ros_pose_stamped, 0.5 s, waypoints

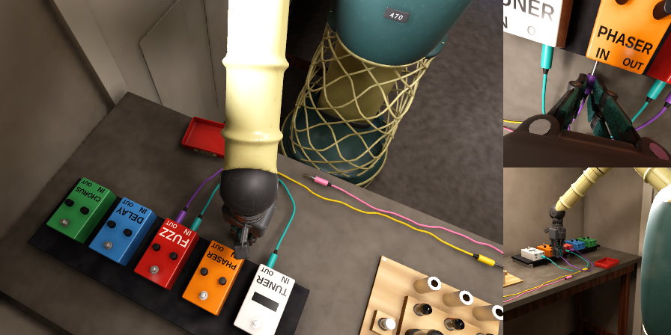R 831 -143 924, 0 0 -100, -4 -100 0, 13. Camera 1002 -72 1575, -42 -17 -89, -39 92 1
pose: {position: {x: 0.8314, y: -0.1426, z: 0.9241}, orientation: {x: 1.000, y: -0.022, z: 0.001, w: 0.001}}
gripper: {position: 0.0131}

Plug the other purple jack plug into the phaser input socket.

pose: {position: {x: 0.8396, y: -0.1429, z: 0.9233}, orientation: {x: 1.000, y: -0.023, z: -0.003, w: -0.001}}
gripper: {position: 0.0000}
